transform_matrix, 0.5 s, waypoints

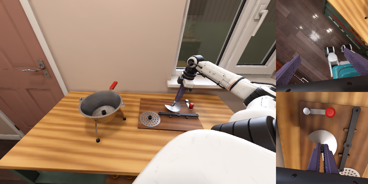R 294 -663 80, 14 2 -99, -55 84 -6, 9. L 378 227 468, 0 0 -100, 0 -100 0, 128. Base. Head -50 34. Camera 127 -67 518, 54 -63 -56, -76 -65 0
right matrix: -0.825 -0.546 0.144 0.294 -0.549 0.836 0.022 -0.663 -0.132 -0.061 -0.989 0.080; gripper: 0.009
left matrix: 1.000 0.002 0.002 0.378 0.002 -1.000 -0.001 0.227 0.002 0.001 -1.000 0.468; gripper: 0.128
base: 0.000 0.000 0.000
head: -0.864 0.597

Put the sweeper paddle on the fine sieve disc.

right matrix: -0.825 -0.546 0.145 0.298 -0.549 0.835 0.021 -0.659 -0.133 -0.062 -0.989 0.107; gripper: 0.000
